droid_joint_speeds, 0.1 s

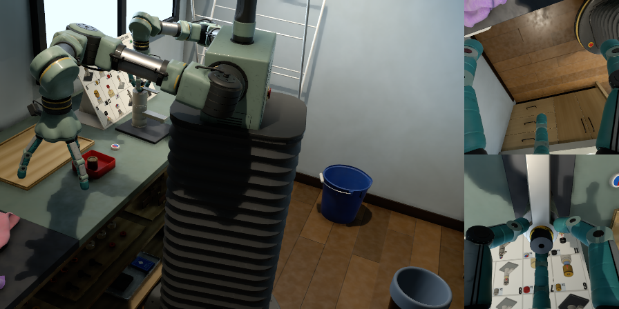R joints 58 64 -53 112 -145 126 139, 431 -372 986, 0 0 -100, 78 62 0, 35, tips 0 -26 147, 22 13 147, -21 12 147. L joints 102 -4 80 109 -64 -119 23, 348 492 1138, 0 0 -100, 0 -100 0, 142, tips 0 82 147, 71 -41 147, -71 -41 147. Torso joints 434. Base. Camera -110 1422 1786, 7 -86 -50, -98 -15 11

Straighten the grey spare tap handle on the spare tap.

[0.03, 0.00, -0.03, -0.01, 0.02, -0.01, -0.13, 0.87, 0.000, 0.024, -0.018, -0.035, -0.021, -0.023, 0.056, -0.030, -0.032, 0.00, 0.00, 0.00, 0.00, 0.00, 0.00, 0.00, 0.00, 0.000, 0.000, 0.000, 0.000, 0.000, 0.000, 0.000, 0.000, 0.000, 0.000, 0.000, 0.000, 0.00]
